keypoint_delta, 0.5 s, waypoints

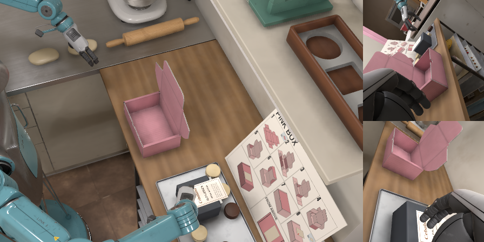R 79 1299 550, 4 100 1, 20 -1 98, 69, tips 15 5 124, 21 89 125, 4 89 125. L -268 1292 1122, 30 95 5, -67 17 73, 36, tips 15 -21 124, 21 -72 125, 4 -72 125. Base. Camera 2353, 5 83 56, 100 -6 0

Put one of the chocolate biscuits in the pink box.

R556543410475499499511501497t500500500i500500500m500500500 L500500500497501504503500497t500500500i500499500m500500500 B500500500
